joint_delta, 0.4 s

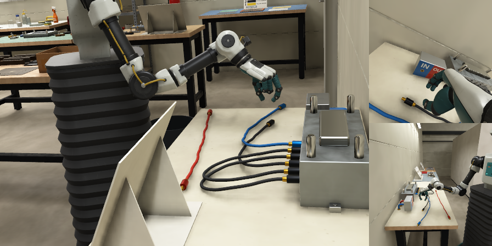R joints 16 12 99 -8 -79 44, 524 -348 111, 15 7 -99, 75 -66 6, 28, tips 15 25 124, 23 68 125, 7 68 126, -10 40 66, -22 39 60. Torso joints 447. Base. Camera 64 -1849 521, 11 95 -29, 99 -14 -9

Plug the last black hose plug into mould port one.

R500500500500500500501t500500500i500501500m499501499r500500500l500500499 B499516509
